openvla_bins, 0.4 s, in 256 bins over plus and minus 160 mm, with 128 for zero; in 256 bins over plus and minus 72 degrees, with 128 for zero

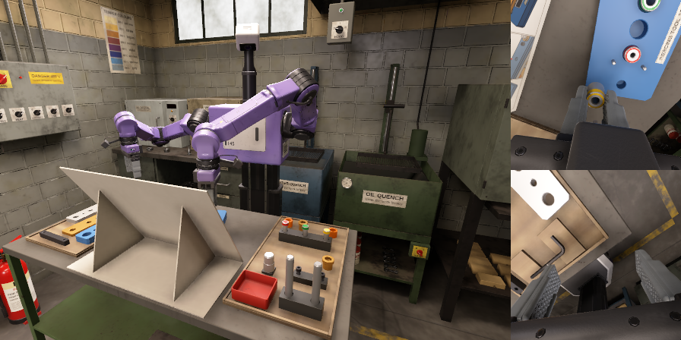R -524 7 1144, 0 95 31, -64 -24 73, 94. L -139 109 836, 1 95 30, 7 -30 95, 23. Base. Camera 453, -1 -95 -30

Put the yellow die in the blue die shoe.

128 128 128 128 128 128 255 83 130 159 128 128 128 0 128 128 128
